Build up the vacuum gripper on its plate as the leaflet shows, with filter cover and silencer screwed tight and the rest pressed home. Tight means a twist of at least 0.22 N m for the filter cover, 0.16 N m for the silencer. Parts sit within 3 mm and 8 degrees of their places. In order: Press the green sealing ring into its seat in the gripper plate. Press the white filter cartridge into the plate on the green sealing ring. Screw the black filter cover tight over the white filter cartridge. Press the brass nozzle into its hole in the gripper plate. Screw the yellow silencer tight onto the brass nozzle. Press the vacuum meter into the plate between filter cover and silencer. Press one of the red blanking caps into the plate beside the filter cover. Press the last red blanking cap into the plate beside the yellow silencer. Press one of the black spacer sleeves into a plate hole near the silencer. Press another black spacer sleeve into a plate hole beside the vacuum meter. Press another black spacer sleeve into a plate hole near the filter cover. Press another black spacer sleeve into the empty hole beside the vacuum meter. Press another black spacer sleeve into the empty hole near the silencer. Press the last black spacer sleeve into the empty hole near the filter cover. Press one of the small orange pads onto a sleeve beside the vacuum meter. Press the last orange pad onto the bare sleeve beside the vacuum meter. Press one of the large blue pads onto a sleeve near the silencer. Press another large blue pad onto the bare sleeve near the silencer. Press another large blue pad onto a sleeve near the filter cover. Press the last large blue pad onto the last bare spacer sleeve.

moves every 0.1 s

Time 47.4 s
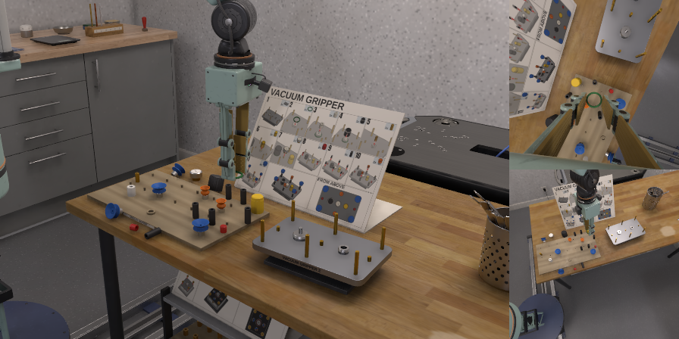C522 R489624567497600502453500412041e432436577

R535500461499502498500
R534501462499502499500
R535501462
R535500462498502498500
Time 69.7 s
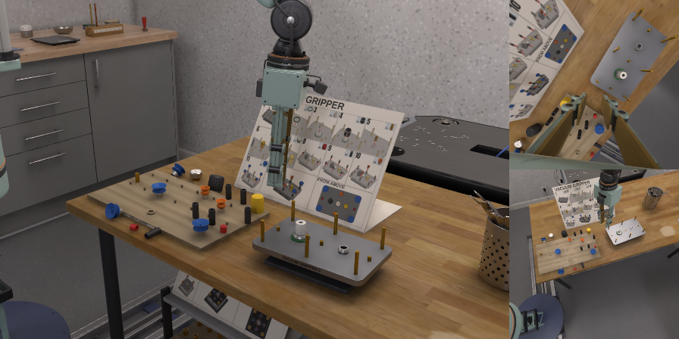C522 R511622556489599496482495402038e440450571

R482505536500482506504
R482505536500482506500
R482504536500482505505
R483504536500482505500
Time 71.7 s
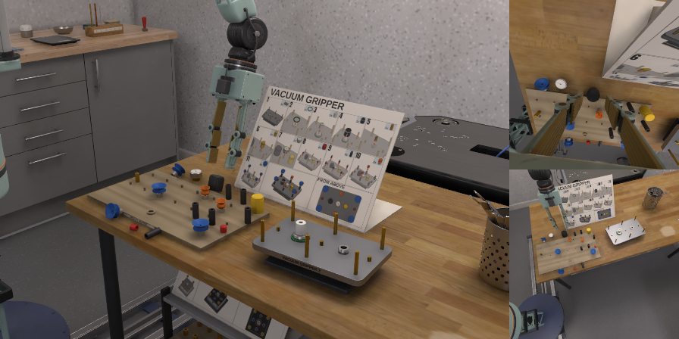C522 R475640623478594473576499435058e441453631

R494524496501501500497
R495521494
R496518495
R497514496
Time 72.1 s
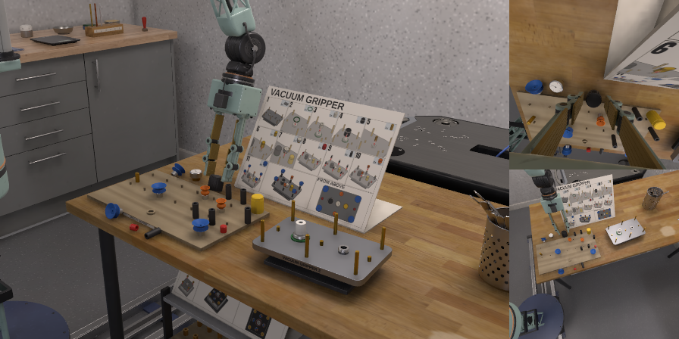C522 R473649621478594473576500435055e444460631

R497511497
R498508498
R499505499
hold
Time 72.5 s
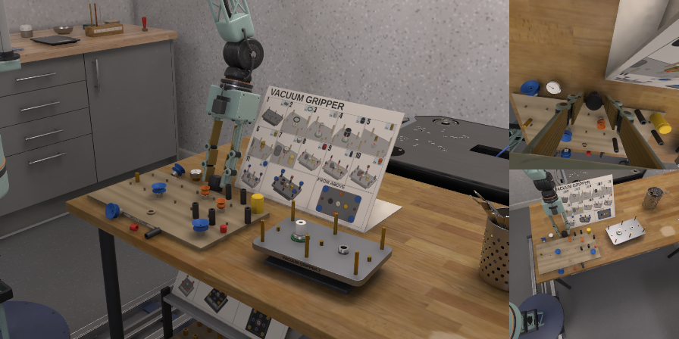C522 R473652620478594474576500435055e446462631

hold
hold
R500500500500500500473
hold
hold
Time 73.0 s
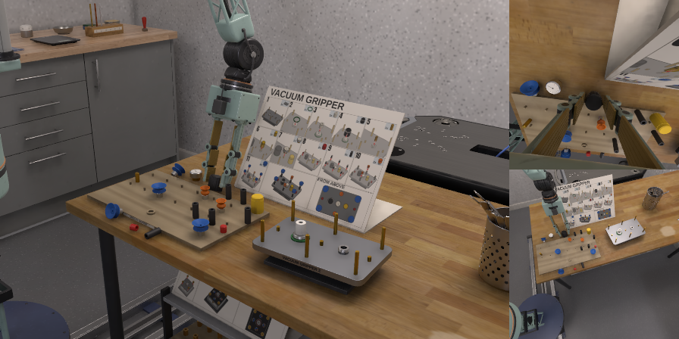C522 R473652620478594474576500435042e446462630

hold
hold
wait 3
R500498500
R500496500
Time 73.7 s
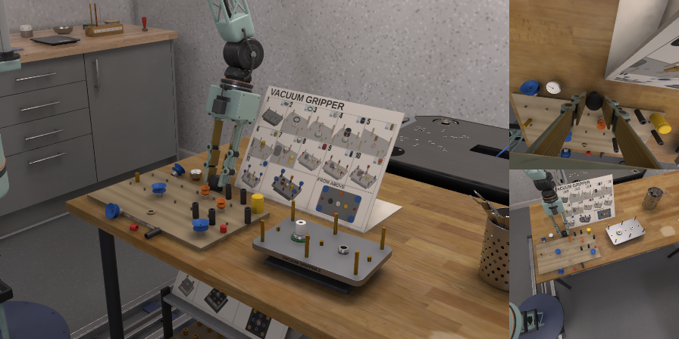C522 R473651620478594474576500435040e446462630

R500492501
R500487501
R500481501
R501476500
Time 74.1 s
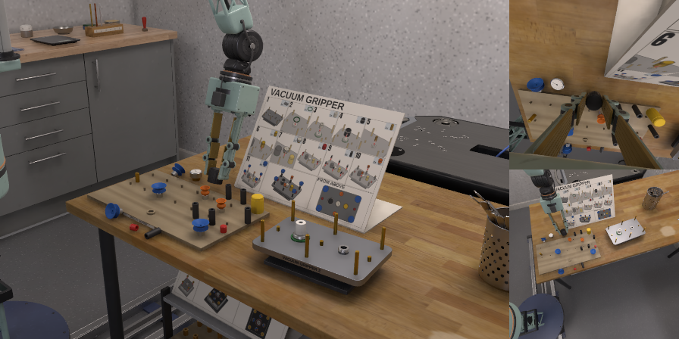C522 R473645620478594474576499435040e443458630

R503471497501498501500
R504467492501496501500
R507464484501493501500
R511463478502490501500
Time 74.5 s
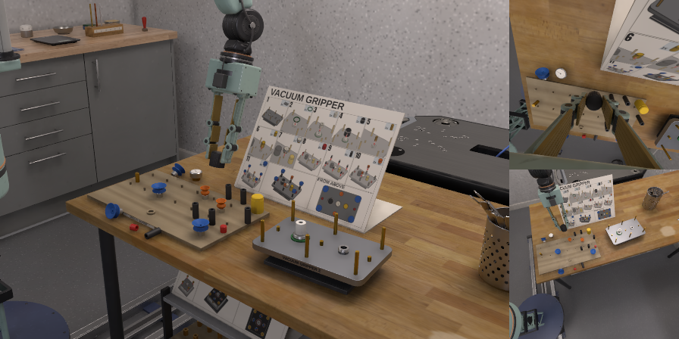C522 R475631616481595474581500441040e438447626

R514464473503487501500
R516469470503485501500
R516478468503483501500
R517486468502483501500
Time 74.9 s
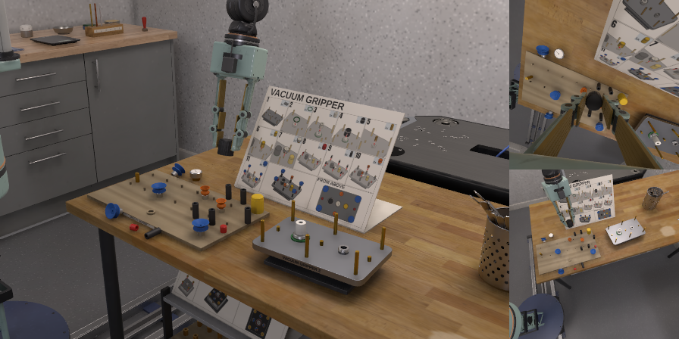C522 R482620603485596476592505461040e434437616

R517494468502483500500
R517498469503482500500
R517501469503482499500
R518501469503482499500
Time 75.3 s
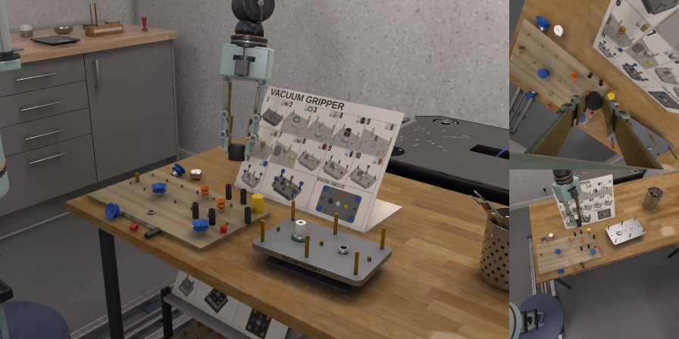C522 R488619592489597477598507483040e434436606

R518500469504482499500
R518499469504482500500
R517499469504482500500
R517500469503482499500
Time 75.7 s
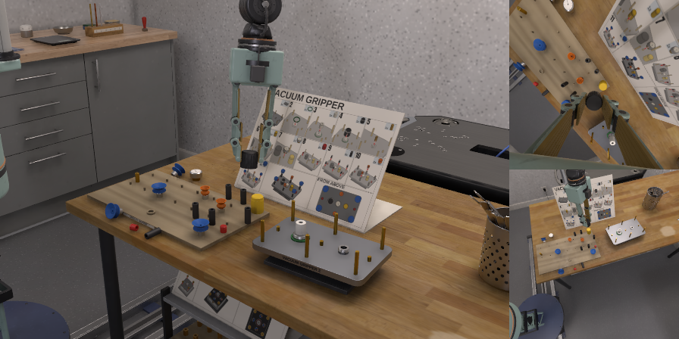C522 R495619579494598481599508509040e435437595

R517500469503482499500
R517500468504482499500
R518499468504482499500
R518498468504482499500
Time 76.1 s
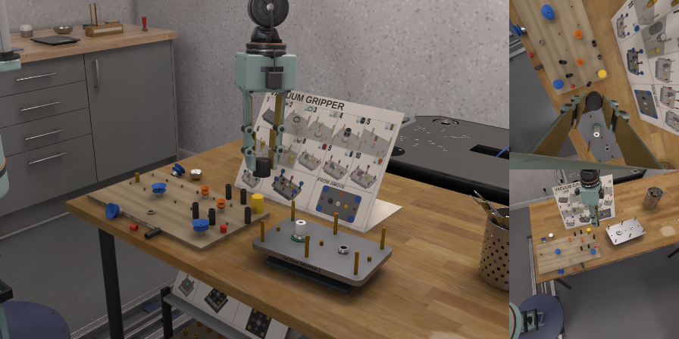C522 R503619567498599486593507535040e436439584

R518499468504482499500
R517499468504482499500
R517500468504482499500
R516500468503482500500
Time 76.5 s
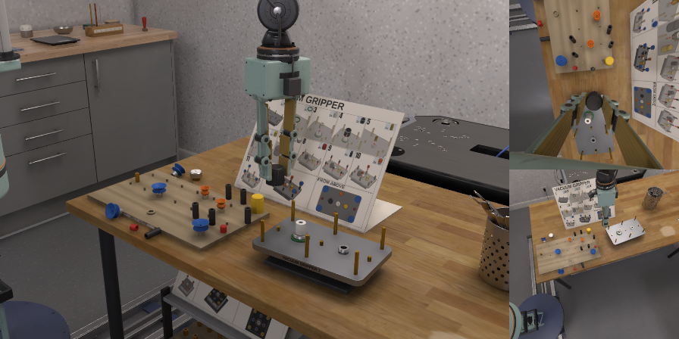C522 R510618553500600492581504559040e436443572

R517501468503482500500
R518501468504483499500
R517503469503486499500
R516505470502490499500
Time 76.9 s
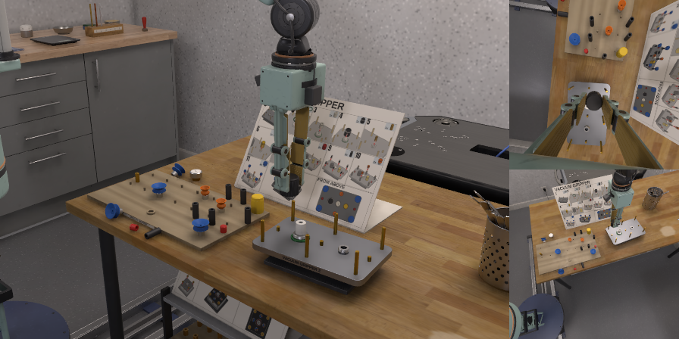C522 R518619539501600498563501578040e438450562

R514509472501494499500
R513513476
R510515484
R505516491
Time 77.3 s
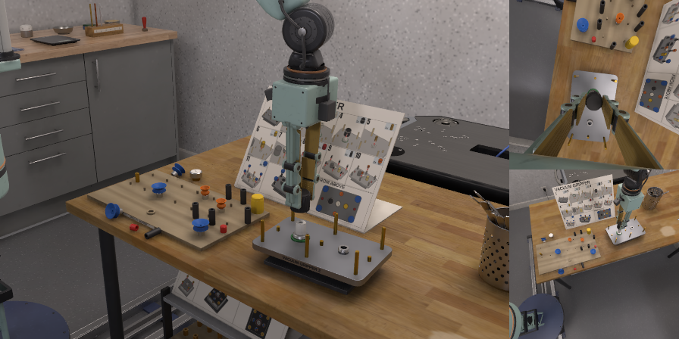C522 R523624530501600500560500580040e441459555

R502515496
R500514499
R500510500
R500506501
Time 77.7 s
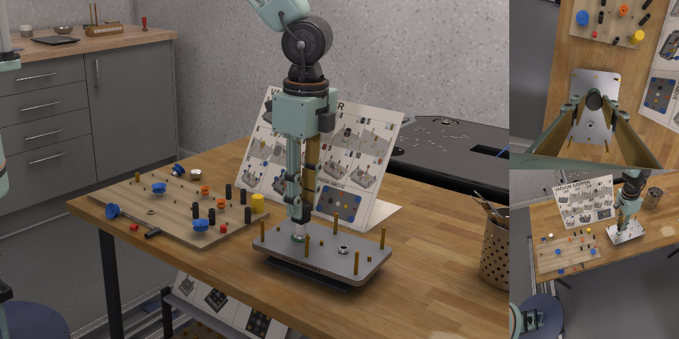C522 R523629530502600499560500580040e443462554

R500503501
hold
hold
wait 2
R500502499
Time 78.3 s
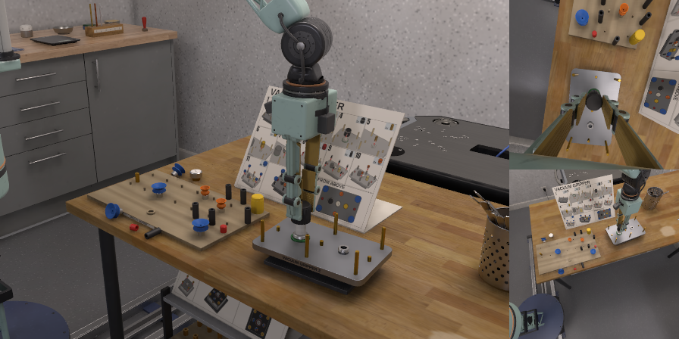C522 R523630530502600499560500580040e443463554

R501504499
R501506499
R500507500
R499508500
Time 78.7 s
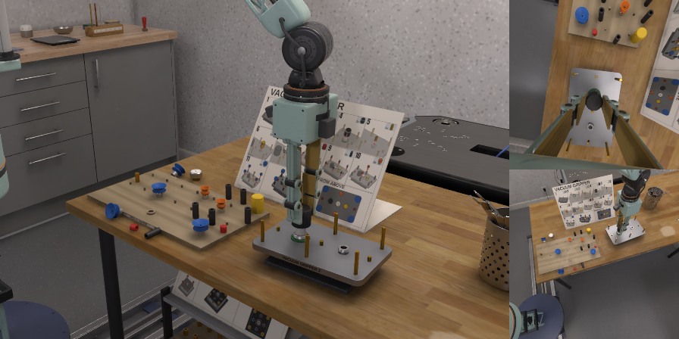C522 R524633529502600499560500580040e444464554

R500509500
R500508500
R500507500
R500506500
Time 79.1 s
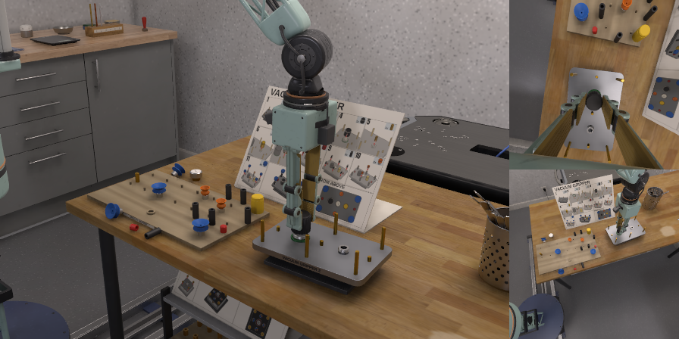C522 R524636529502600499560500580040e445467554

R500505500
R500505500
R500503500
R500503500
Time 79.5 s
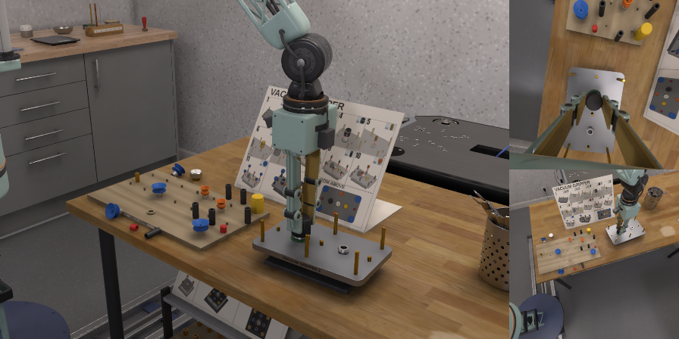C522 R524638529502600499560500580040e445468553

R500503500
R500503500
hold
R500501499
hold
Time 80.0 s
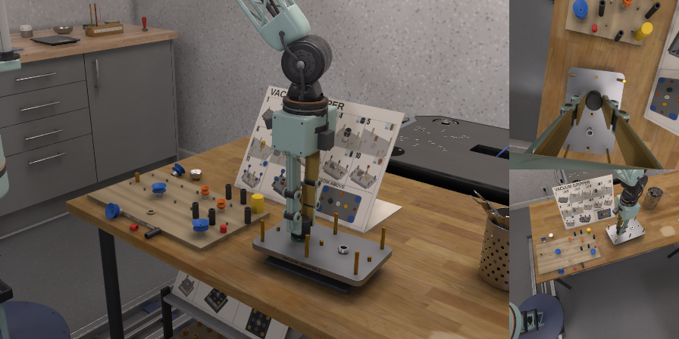C522 R524638530502600499560500580040e445469553

hold
R500502499500516500500
R500502500500532500500
R500502499500541500500
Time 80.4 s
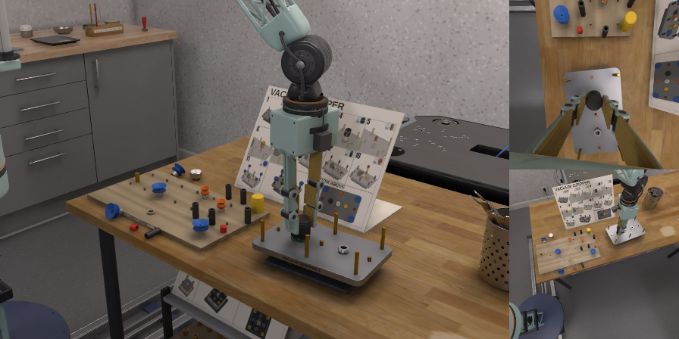C522 R524638530501600499576500565040e445469553

R500502499500541500500
R500502499500541500500
R500502499499541500500
R500502499499542500500
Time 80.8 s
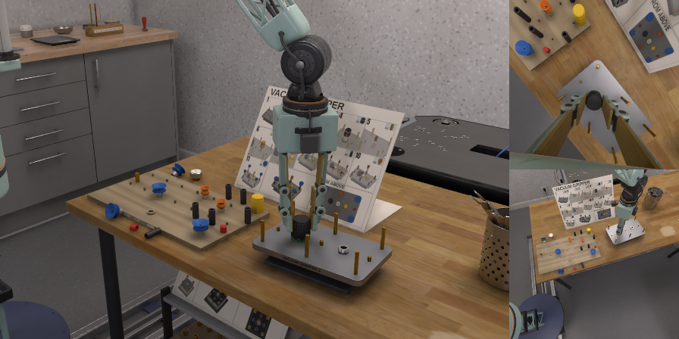C522 R524638530500600498600500504040e445469553

R500502499500541500500
R500502499500541500500
R500502499500541500500
R500502499500542500500
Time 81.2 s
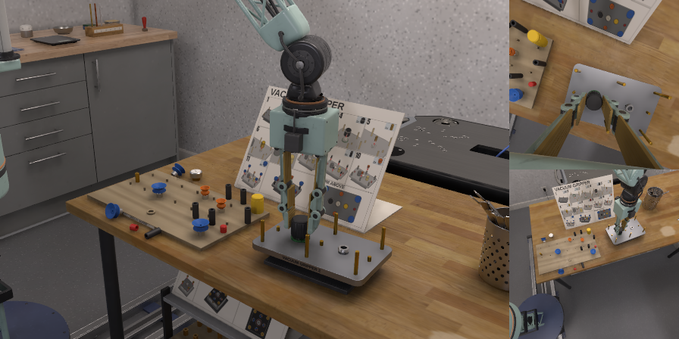C522 R524638530499600498585500448040e445469553

R500502499500541500500
R500502499500541500500
R500502499500541500500
R500502499500542500500
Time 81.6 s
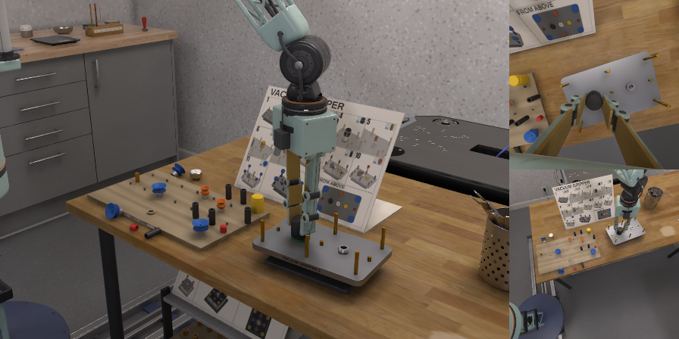C522 R524639530498600499541500409040e445468553

R500502499500541501500
R500502499500541500500
R500502499500541500500
R500502499500542500500
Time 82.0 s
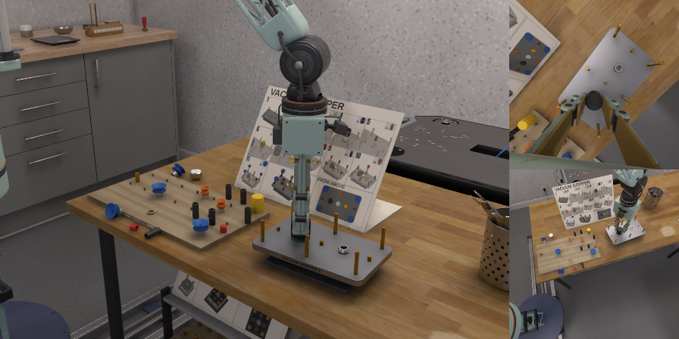C522 R524639529498600501483500401040e445468553

R500502499500539500500
R500502499500525500500
hold
hold
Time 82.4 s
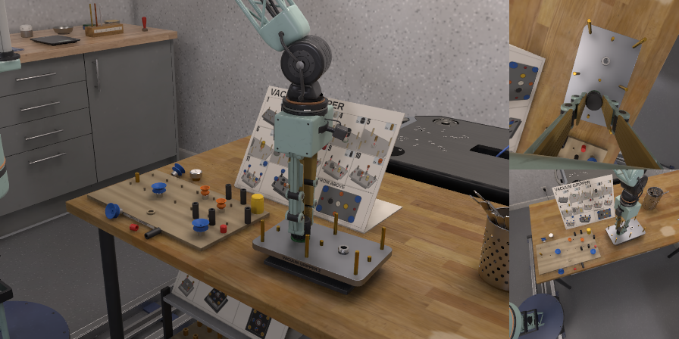C522 R524639529498600501455500410040e445469553

hold
R500502499500517500500
R500502499500534500500
R500502499500542500500
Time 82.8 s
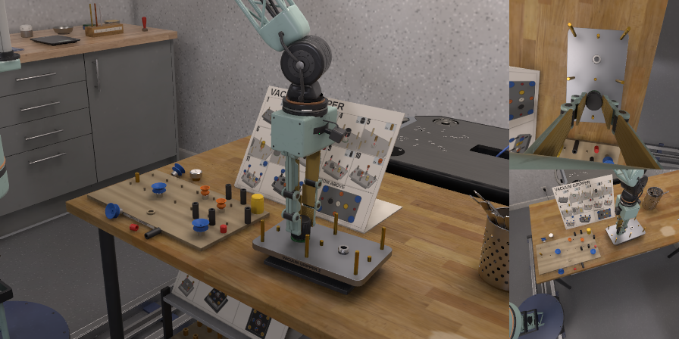C522 R524639529498600502436500423040e445469553

R500502499500543500500
R500502499500543500500
R500502499500543500500
R500502499500542500500
